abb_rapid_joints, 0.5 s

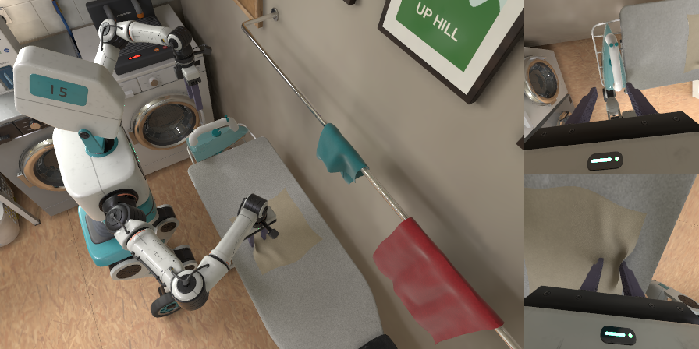R joints 113 74 -113 108 -85 87 -62, 413 -392 892, 1 0 -100, -100 -7 -1, 39. L joints 133 34 -103 91 -52 96 -123, 427 138 1119, 0 -10 -99, 0 -99 10, 69. Torso joints 304. Camera 195 -838 2069, 26 49 -83, 88 -47 0
T_ROB_R: MoveAbsJ [113.0,74.4,-112.8,107.9,-84.8,87.1,-61.8], vmax, fine, tool0;
T_ROB_R: g_MoveTo 39.2;
T_ROB_L: MoveAbsJ [132.8,33.9,-103.4,90.7,-51.5,96.1,-123.4], vmax, fine, tool0;
T_ROB_L: g_MoveTo 69.4;
Set_torso [304.4];

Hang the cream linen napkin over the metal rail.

T_ROB_R: MoveAbsJ [112.7,74.1,-113.0,107.5,-84.6,87.4,-61.9], vmax, fine, tool0;
T_ROB_R: g_MoveTo 20.6;
T_ROB_L: MoveAbsJ [132.7,33.7,-103.4,90.6,-51.5,96.1,-123.4], vmax, fine, tool0;
